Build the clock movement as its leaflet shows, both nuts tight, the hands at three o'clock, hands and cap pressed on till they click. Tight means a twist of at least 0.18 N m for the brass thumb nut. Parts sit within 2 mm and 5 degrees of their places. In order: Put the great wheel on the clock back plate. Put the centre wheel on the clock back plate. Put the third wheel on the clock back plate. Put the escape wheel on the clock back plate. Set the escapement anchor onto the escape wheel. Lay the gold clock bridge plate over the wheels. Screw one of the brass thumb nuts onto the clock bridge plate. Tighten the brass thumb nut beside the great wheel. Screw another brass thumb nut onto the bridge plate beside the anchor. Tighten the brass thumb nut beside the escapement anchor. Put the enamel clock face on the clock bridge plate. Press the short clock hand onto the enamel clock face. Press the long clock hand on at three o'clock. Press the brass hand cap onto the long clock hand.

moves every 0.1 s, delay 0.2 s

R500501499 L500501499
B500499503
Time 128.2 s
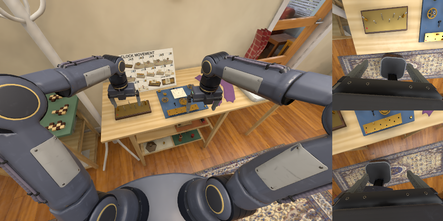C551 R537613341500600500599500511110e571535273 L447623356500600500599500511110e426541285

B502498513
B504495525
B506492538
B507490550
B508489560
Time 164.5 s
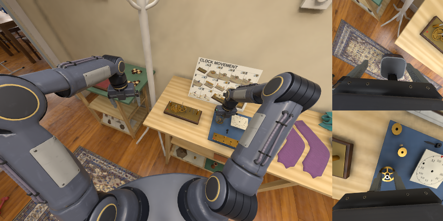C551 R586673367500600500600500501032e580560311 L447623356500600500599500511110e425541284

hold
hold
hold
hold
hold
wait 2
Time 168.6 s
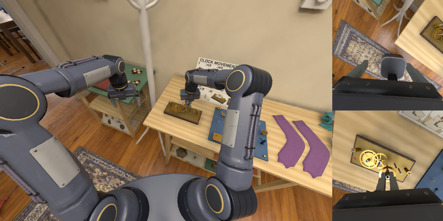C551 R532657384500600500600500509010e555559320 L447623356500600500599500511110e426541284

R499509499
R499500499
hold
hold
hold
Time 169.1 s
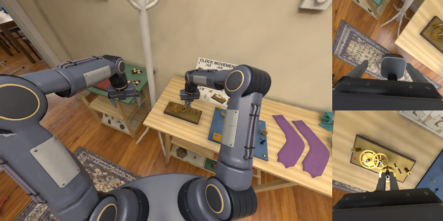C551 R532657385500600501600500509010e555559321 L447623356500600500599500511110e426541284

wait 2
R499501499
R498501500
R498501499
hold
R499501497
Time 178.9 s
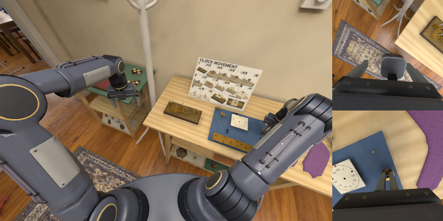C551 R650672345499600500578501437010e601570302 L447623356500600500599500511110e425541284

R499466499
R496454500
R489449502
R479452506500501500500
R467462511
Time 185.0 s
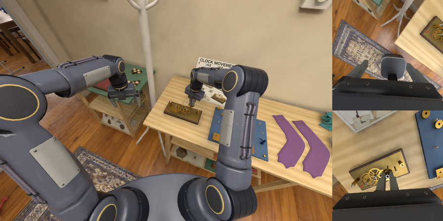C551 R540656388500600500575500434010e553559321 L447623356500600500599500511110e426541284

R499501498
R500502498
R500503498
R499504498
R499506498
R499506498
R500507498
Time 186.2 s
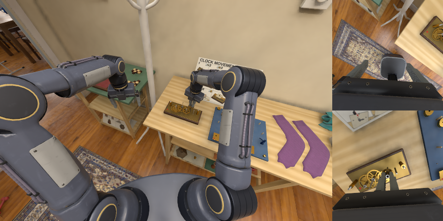C551 R540661388500600500575500434010e553561322 L447623356500600500599500511110e426541284

R499506498
R499506498
R499506499
R499506499
R499505498
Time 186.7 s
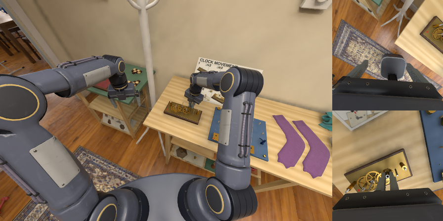C551 R540664387500600500575500434010e553562324 L447623356500600500599500511110e426541284

R499505498
R499506499
R499507499
R499506499
R499504498
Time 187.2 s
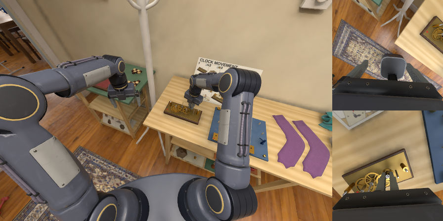C551 R540667388500600500575500434010e552564325 L447623356500600500599500511110e426541284

R499502498
hold
hold
R499500499
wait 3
R499500499500500500514
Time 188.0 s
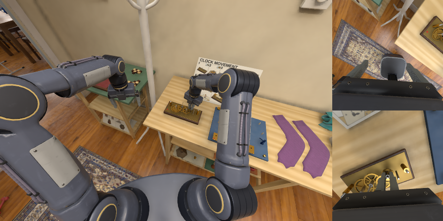C551 R540668388500600500575500434010e552564325 L447623356500600500599500511110e426541284

R499500499500500500509
hold
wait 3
R500498499
R500492498501500500500
R501481497
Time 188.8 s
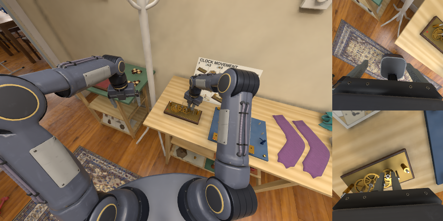C551 R540668388500600500575500434019e552564325 L447623356500600500599500511110e426541284

R504466496
R512458492500501500513
R525463485500502500500
R537476478500503500500
R545489474499503500500
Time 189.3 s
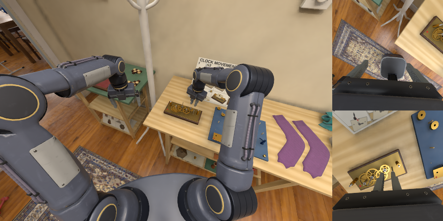C551 R545652384500600501574501433021e556555316 L447623356500600500599500511110e426541284

R548498472499503500500
R551500470500503499500
R549500470500503499500
R549500470500504500500
R549501472500504500500
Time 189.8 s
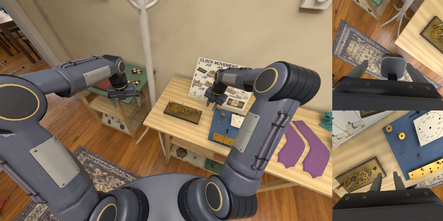C551 R568649372500600501571501429032e566549306 L447623356500600500599500511110e426541284

R549500471500503500500
R550500470500503500500
R549500471500504500500
R550501471499504499500
R549500471500503499500
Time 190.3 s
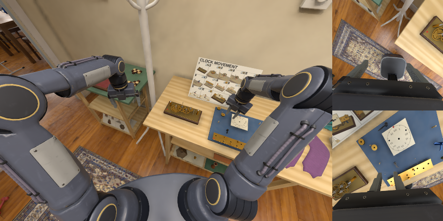C551 R594649357499600501566501425032e575545296 L447623356500600500599500511110e426541284

R549501470500503500500
R551504470500504500500
R549511471500503500500
R548519472500503499500
R544525474500503499500
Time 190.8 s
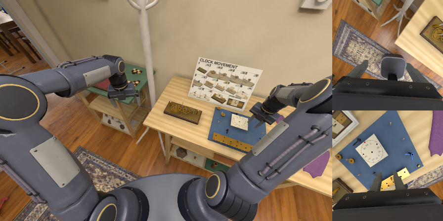C551 R624651341499600500561501421032e584547290 L447623356500600500599500511110e425541284

R540530476500503500500
R531530480500502500500
R518523487
R508515492500501499500
R502507497
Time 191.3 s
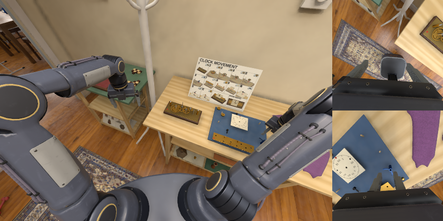C551 R642665330499600500557501418032e594556293 L447623356500600500599500511110e425541284

R500503498
hold
hold
R498503498
R497507498
R497511498
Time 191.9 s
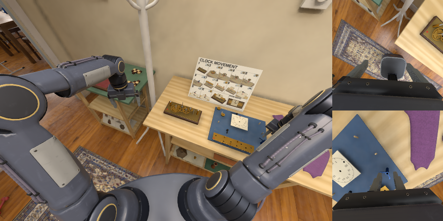C551 R643667329500600500557500418032e595557294 L447623356500600500599500511110e425541284

R498512499
R499510499
R499506499
R499503500
hold
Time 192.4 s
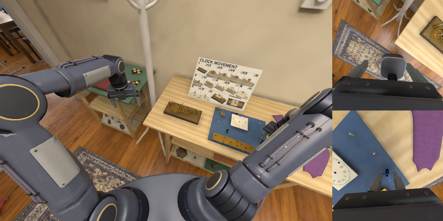C551 R642672329500600500557500418032e596559295 L447623356500600500599500511110e425541284

hold
hold
R499500499500500500468
hold
hold
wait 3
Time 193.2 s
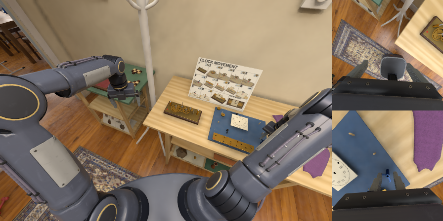C551 R642672329500600500557500418018e596559296 L447623356500600500599500511110e425541284

hold
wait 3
R500492499
R499482499
R496468501
R491458503500502500500
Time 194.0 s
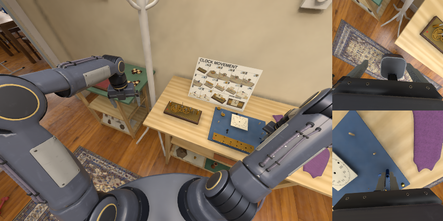C551 R642670329500600500557500418010e595558294 L447623356500600500599500511110e425541284

R482452507500504500500
R473454512500507500500
R465462517500509500500
R459472521500510500500
R454483525500511500500
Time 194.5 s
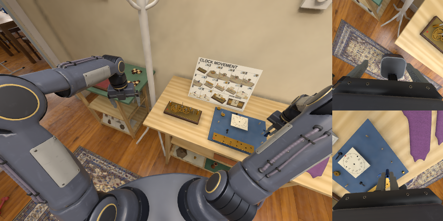C551 R633648334500600500551500414010e585546287 L447623356500600500599500511110e425541284

R449491527500512500500
R449497526500512500500
R448498527500512500500
R449500527500512501500
R450500527501512501500
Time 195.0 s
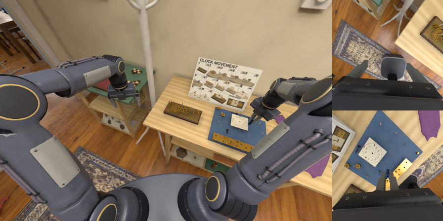C551 R609641347501600500532500405010e576542288 L447623356500600500599500511110e425541284

R448500527501513500500e488502514
R448500526500513500500
R449500525500513500500
R449500524500512500500
R449500524500512500500
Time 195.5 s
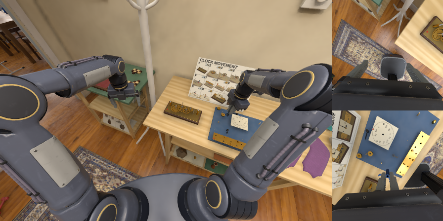C551 R585641360500600500512500401010e571542294 L447623356500600500599500511110e426541284

R449501526501512501500
R450502526501512501500
R450504525500512500500
R455509521500511500500
R465516517501508500500
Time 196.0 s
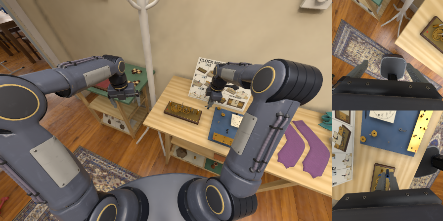C551 R556642375500600500488500401010e557547307 L447623356500600500599500511110e426541284

R480523510501504500500
R491527504501502500500
R498523500
R500515499
R500507498500500500500
